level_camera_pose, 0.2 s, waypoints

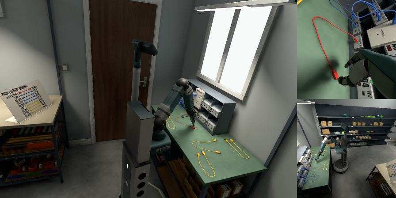R 546 863 1398, 37 92 -11, 32 -1 95, 22, tips 15 21 124, 15 72 126, 7 43 74. Base. Camera 918, 4 41 91, 100 -10 0
R636716599537592489532499595022t500500500i500500500m500500500 B500500500

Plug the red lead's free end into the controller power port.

R638724598531594488540498592021t500499500
